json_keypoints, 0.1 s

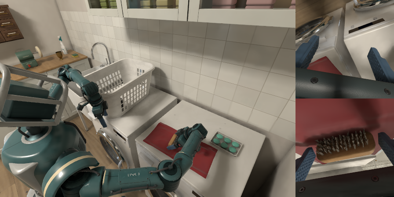R 556 -256 873, -14 64 -76, -98 -20 1, 110. L 311 47 1045, 8 -6 -100, 58 81 0, 86. Camera 70 -585 1614, 55 59 -58, 69 -72 -7
{"right": {"points": [572.9, -332.7, 964.0, 620.0, -243.2, 872.5, 492.7, -269.4, 873.5]}, "left": {"points": [301.8, 53.6, 1164.2, 342.1, 90.0, 1044.8, 280.8, 3.9, 1044.7]}}

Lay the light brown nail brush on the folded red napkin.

{"right": {"points": [573.0, -332.7, 964.1, 620.1, -243.1, 872.5, 492.8, -269.4, 873.6]}, "left": {"points": [301.8, 53.5, 1164.2, 342.1, 89.9, 1044.8, 280.8, 3.7, 1044.7]}}
